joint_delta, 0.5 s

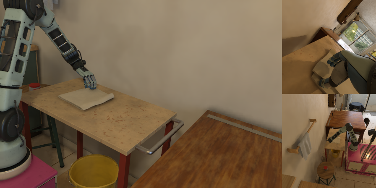R joints -24 21 -5 113 -48 74 135, 772 -33 822, 0 -24 -97, 0 -97 24, 49, tips 12 9 105, 18 71 106, 4 70 105, -11 71 102, -23 73 92. Camera -99 -902 1304, 79 48 -38, 55 -83 10

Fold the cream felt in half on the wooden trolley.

R502483499497504509483503t503497500i500500500m500500500r500500500
